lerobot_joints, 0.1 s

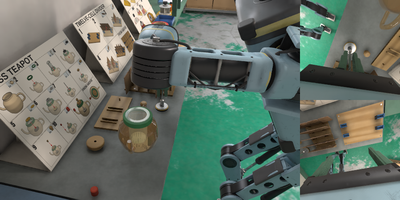R joints 7 128 32 111 124 -82 37, 434 -342 1072, 0 0 -100, 0 -100 0, 110. L joints 126 20 -104 111 -87 77 13, 420 41 874, 0 0 -100, 97 23 0, 16. Torso joints 385. Base. Camera 283 830 1409, 19 -79 -58, -97 -23 0
{"right_j1.pos": 6.7, "right_j2.pos": 128.0, "right_j3.pos": 31.9, "right_j4.pos": 111.3, "right_j5.pos": 124.3, "right_j6.pos": -81.8, "right_j7.pos": 36.5, "right_grip.pos": 100, "left_j1.pos": 126.2, "left_j2.pos": 20.3, "left_j3.pos": -104.1, "left_j4.pos": 111.1, "left_j5.pos": -87.2, "left_j6.pos": 76.8, "left_j7.pos": 12.9, "left_grip.pos": 15, "t1.pos": 384.5, "forward.pos": 0.0, "left.pos": 0.0, "turn_left.pos": 0.0}

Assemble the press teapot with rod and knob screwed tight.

{"right_j1.pos": 6.8, "right_j2.pos": 128.0, "right_j3.pos": 31.9, "right_j4.pos": 111.2, "right_j5.pos": 124.4, "right_j6.pos": -81.9, "right_j7.pos": 36.5, "right_grip.pos": 100, "left_j1.pos": 127.4, "left_j2.pos": 20.0, "left_j3.pos": -105.0, "left_j4.pos": 111.2, "left_j5.pos": -86.6, "left_j6.pos": 75.9, "left_j7.pos": 38.5, "left_grip.pos": 15, "t1.pos": 383.8, "forward.pos": -0.3, "left.pos": 0.2, "turn_left.pos": 0.0}
